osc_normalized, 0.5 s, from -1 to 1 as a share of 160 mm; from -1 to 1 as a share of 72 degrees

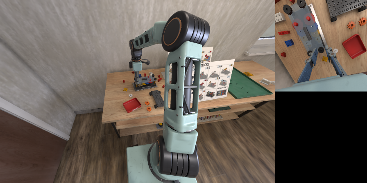R 572 52 104, 0 0 -100, -100 -1 0, 33. Base. Head -8 48. Camera -2 124 605, 66 -9 -74, -14 -99 0

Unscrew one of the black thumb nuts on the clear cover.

[0.005, -0.002, -0.004, 0.001, -0.001, -0.748, 0.52, 0.000, 0.000, 0.000, 0.000, 0.000]
